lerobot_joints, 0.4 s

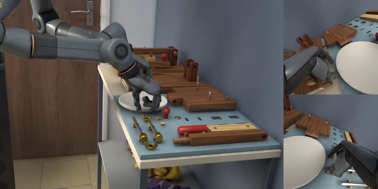R joints -40 12 -11 123 -8 -48 43, 346 -296 846, 6 20 -98, 87 -48 -4, 17, tips 17 23 124, 26 69 125, 6 44 75, -13 40 67. L joints 8 12 -63 96 -14 -63 68, 412 -100 846, -7 -20 -98, -99 15 4, 16, tips 17 -24 123, 26 -69 125, 6 -44 75, -13 -40 67. Torso joints 786. Base. Camera -91 -1167 1246, 41 85 -34, 91 -41 6
{"right_j1.pos": -40.0, "right_j2.pos": 11.8, "right_j3.pos": -11.2, "right_j4.pos": 123.0, "right_j5.pos": -7.8, "right_j6.pos": -48.4, "right_j7.pos": 43.4, "right_grip.pos": 18, "right_thumb_x.pos": 16.8, "right_thumb_y.pos": 23.1, "right_thumb_z.pos": 123.9, "right_index_x.pos": 25.5, "right_index_y.pos": 69.2, "right_index_z.pos": 125.2, "right_middle_x.pos": 5.6, "right_middle_y.pos": 43.8, "right_middle_z.pos": 75.4, "right_ring_x.pos": -13.1, "right_ring_y.pos": 40.3, "right_ring_z.pos": 67.1, "left_j1.pos": 8.4, "left_j2.pos": 11.8, "left_j3.pos": -63.5, "left_j4.pos": 96.1, "left_j5.pos": -13.7, "left_j6.pos": -62.5, "left_j7.pos": 68.2, "left_grip.pos": 17, "left_thumb_x.pos": 17.0, "left_thumb_y.pos": -23.9, "left_thumb_z.pos": 123.4, "left_index_x.pos": 25.5, "left_index_y.pos": -68.9, "left_index_z.pos": 124.7, "left_middle_x.pos": 5.6, "left_middle_y.pos": -43.8, "left_middle_z.pos": 75.2, "left_ring_x.pos": -13.1, "left_ring_y.pos": -39.8, "left_ring_z.pos": 66.6, "t1.pos": 785.9, "forward.pos": 0.0, "left.pos": 0.0, "turn_left.pos": 0.0}

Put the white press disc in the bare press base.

{"right_j1.pos": -39.2, "right_j2.pos": 13.7, "right_j3.pos": -13.0, "right_j4.pos": 120.7, "right_j5.pos": -9.7, "right_j6.pos": -46.8, "right_j7.pos": 47.3, "right_grip.pos": 17, "right_thumb_x.pos": 16.8, "right_thumb_y.pos": 23.7, "right_thumb_z.pos": 124.2, "right_index_x.pos": 25.4, "right_index_y.pos": 68.7, "right_index_z.pos": 124.8, "right_middle_x.pos": 5.6, "right_middle_y.pos": 43.0, "right_middle_z.pos": 74.9, "right_ring_x.pos": -13.1, "right_ring_y.pos": 40.2, "right_ring_z.pos": 67.5, "left_j1.pos": 8.7, "left_j2.pos": 11.1, "left_j3.pos": -64.1, "left_j4.pos": 93.4, "left_j5.pos": -14.3, "left_j6.pos": -60.8, "left_j7.pos": 69.5, "left_grip.pos": 16, "left_thumb_x.pos": 17.1, "left_thumb_y.pos": -23.7, "left_thumb_z.pos": 123.4, "left_index_x.pos": 25.3, "left_index_y.pos": -68.6, "left_index_z.pos": 124.8, "left_middle_x.pos": 5.6, "left_middle_y.pos": -43.8, "left_middle_z.pos": 75.3, "left_ring_x.pos": -13.2, "left_ring_y.pos": -39.7, "left_ring_z.pos": 66.6, "t1.pos": 785.8, "forward.pos": 0.0, "left.pos": 0.0, "turn_left.pos": 0.0}
